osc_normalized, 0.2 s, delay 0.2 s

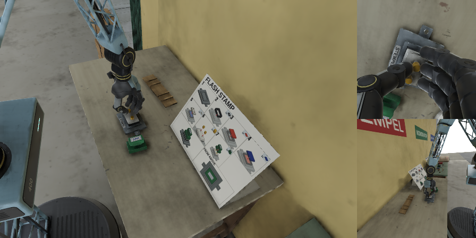R 463 331 873, 2 1 -100, 85 52 3, 10, tips 0 -18 175, 30 13 177, 0 16 178, -30 13 178. Base. Camera 423 -394 1616, 24 62 -75, 96 -28 8

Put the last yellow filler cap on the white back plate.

[-0.004, 0.000, -0.004, 0.000, 0.000, 0.000, 1.00, 0.000, 0.000, 0.000, 0.000, 0.000, 0.000, 0.000, 0.000, 0.000, 0.000, 0.000, 0.000, 0.000, 0.000, 0.000]
